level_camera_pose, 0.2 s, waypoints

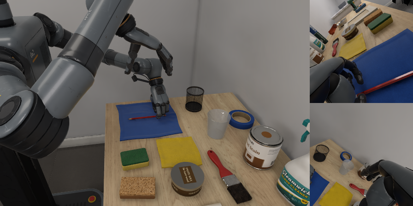R -22 298 632, 0 100 0, 99 0 16, 96, tips 17 -13 122, 29 106 124, 6 107 125, -18 107 121. L 12 624 839, -1 100 0, -38 0 92, 9, tips 17 -28 107, 26 -64 109, 6 -44 75, -13 -40 67. Camera 642, 0 55 83, 100 0 0
R494574408500600500599500516096t500500500i500500500m500500500r500500500 L503656460499600500462500592009t500500500i500500500m500500500r500500500

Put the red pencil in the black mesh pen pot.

L503657459
